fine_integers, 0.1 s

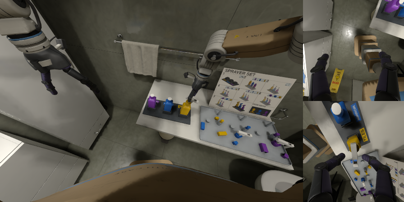R 465 -256 224, -1 0 -100, 73 -68 0, 43, tips 0 -30 146, 0 30 147. L 342 257 426, 0 0 -100, 0 -100 0, 126, tips 0 75 146, 0 -74 147. Base. Camera 91 -2 685, 61 -2 -79, -3 -100 0
46477,-25597,22364,-28772,-12600,113,4286,0,-2984,14640,0,2961,14664,34231,25698,42588,-31402,-1,28,12610,0,7456,14602,0,-7405,14655,0,0,0

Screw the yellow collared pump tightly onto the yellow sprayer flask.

46708,-25366,19457,-28785,-12579,106,4294,0,-2982,14645,0,3016,14657,34244,25688,42585,-31395,-2,46,12610,0,7457,14601,0,-7405,14655,-21,16,-4
